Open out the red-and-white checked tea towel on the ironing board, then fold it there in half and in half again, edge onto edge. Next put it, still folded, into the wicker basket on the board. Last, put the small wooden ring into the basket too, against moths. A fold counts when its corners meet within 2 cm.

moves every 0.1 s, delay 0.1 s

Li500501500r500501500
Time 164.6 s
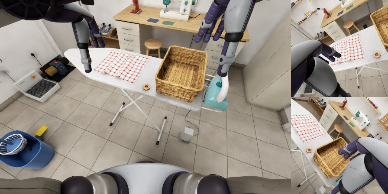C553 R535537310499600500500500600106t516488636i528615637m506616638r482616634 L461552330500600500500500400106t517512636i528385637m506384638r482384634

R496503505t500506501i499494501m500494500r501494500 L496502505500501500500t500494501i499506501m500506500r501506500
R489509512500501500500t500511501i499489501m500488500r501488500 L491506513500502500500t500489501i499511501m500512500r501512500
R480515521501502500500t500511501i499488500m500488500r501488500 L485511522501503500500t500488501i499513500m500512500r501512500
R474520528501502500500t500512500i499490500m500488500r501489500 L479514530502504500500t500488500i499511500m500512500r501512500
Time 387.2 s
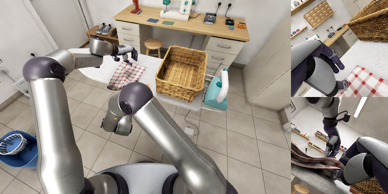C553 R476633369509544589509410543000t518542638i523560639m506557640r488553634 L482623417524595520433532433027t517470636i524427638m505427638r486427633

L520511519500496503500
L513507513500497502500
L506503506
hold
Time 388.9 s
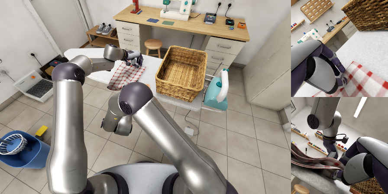C553 R476633369509544589509410543000t518542638i523560639m505557640r488553634 L487636423520596521434529431011t517462636i524435637m505435637r487434633

Lt500501500i500499500m500499500r500499500
Lt500505502
Lt499508503i500496502m500498501
Lt500507502
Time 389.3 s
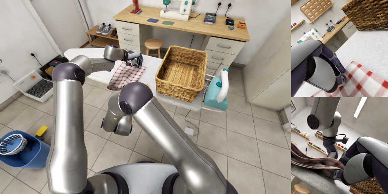C553 R476633369509544589509410543000t518542638i523560639m505557640r488553634 L487636423520596521434529431009t517459636i524435637m506434637r487434633

L500501500
Lt500507501
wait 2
Lt499506502
L499503500
L496503500t499507502
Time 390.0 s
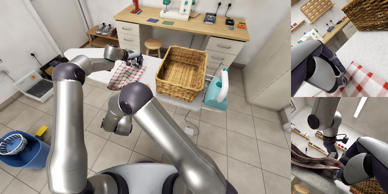C553 R476633369509544589509410543000t518542638i523560639m506557640r488553634 L487636424520596521434529431011t517461637i524434638m505434638r487433634

L493503501
L490503502
L488503502t498508501
L488503502
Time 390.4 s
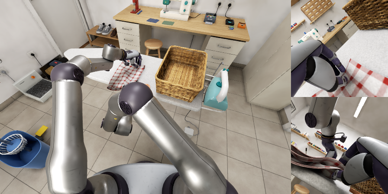C553 R476633369509544589509410543000t518542638i523560639m505557640r488553634 L484636424520596521434529431011t518461637i524434638m505434638r487433634

L489503502t497509501
L491503502
L494502501
L496497500t496508502
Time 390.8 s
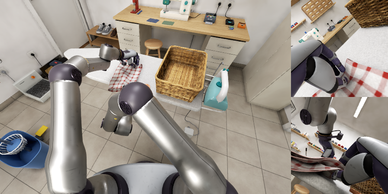C553 R476633369509544589509410543000t518542638i523560639m506557640r488553634 L481636424520596521434529431012t518463637i524434638m505434638r487433634

L497490500
L497482499
L496476496t501497499
L495476496t502494499
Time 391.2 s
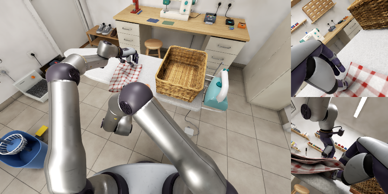C553 R476633369509544589509410543000t518542638i523560639m505557640r488553634 L480629424520596521434529431019t515469638i524434638m506434638r487433634

L496480497t502494499
L499489498
hold
L500500500
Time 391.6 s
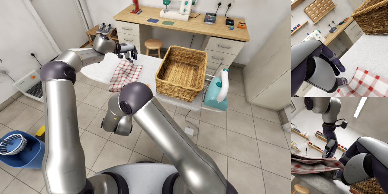C553 R476633369509544589509410543000t518542638i523560639m505557640r488553634 L479623423520596521434529431013t516463637i524434638m505434638r487433634

hold
L499501501
L495505503
L491509506
L490513508
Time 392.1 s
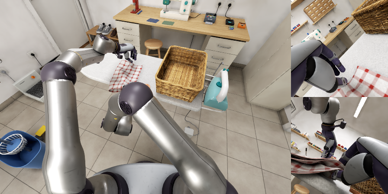C553 R476633369509544589509410543000t518542638i523560639m505557640r488553634 L476625424520596521434529431013t516463637i524434638m506434638r487433634

L491516508
L494518506
L498516503
L500513500
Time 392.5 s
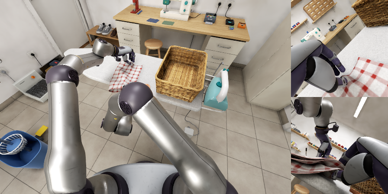C553 R476633369509544589509410543000t518542638i523560639m505557640r488553634 L474632427520596521434529431013t516463637i524434638m506434638r487433634

L499510500
L497506501
L494503502
L491500502
